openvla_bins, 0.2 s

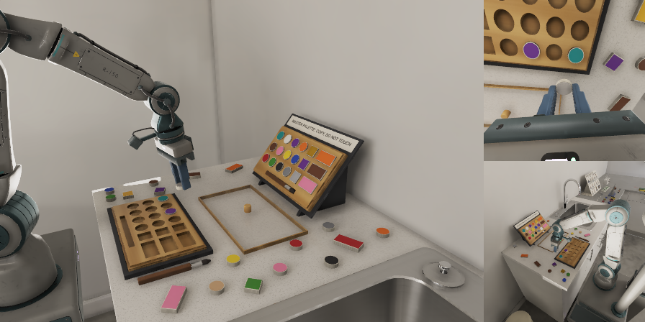R -152 54 938, 15 89 44, -59 -27 76, 27. Base. Camera 447, -4 -93 -36

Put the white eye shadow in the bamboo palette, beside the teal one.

114 142 113 128 128 128 57 128 128 128
